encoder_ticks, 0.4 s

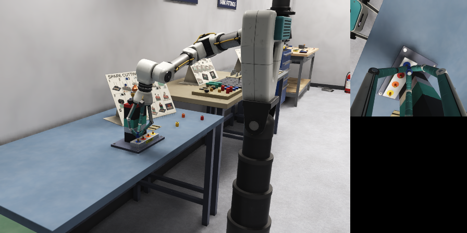R joints 78 29 -104 112 61 -76 90, 532 -26 75, 18 0 -98, 98 0 18, 11, tips 0 -11 198, 11 6 199, -11 7 198. Torso joints 425. Base. Camera -234 1027 548, 46 -84 -29, -87 -49 3
2933,2380,860,3325,2739,1188,3068,11,0,-11,198,11,6,199,-11,7,198,425,0,0,2048

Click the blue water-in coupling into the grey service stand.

2920,2378,855,3319,2725,1196,3070,23,0,10,190,-20,-11,183,19,-10,184,425,0,0,2048
